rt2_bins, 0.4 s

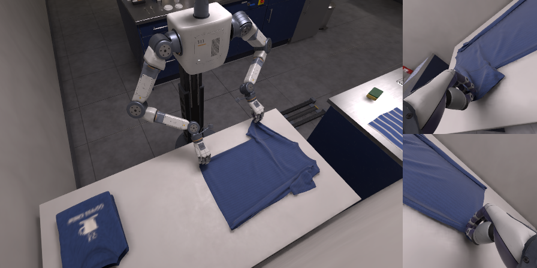R 441 -172 34, 15 0 -99, 99 0 15, 0, tips 15 46 121, 17 58 125, 4 54 124, -12 52 122, -28 54 109. L 336 255 60, 14 3 -99, -97 -19 -15, 0, tips 15 -49 120, 25 -57 125, 3 -56 125, -13 -52 122, -28 -54 109. Base. Camera 996 -490 1183, -52 27 -81, 46 89 0

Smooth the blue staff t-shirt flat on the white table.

0 110 128 129 129 119 128 255 128 128 128 128 128 128 128 128 128 128 128 128 128 128 128 111 137 131 131 120 119 255 128 128 128 128 128 128 128 128 128 128 128 128 128 128 128 128 128 128
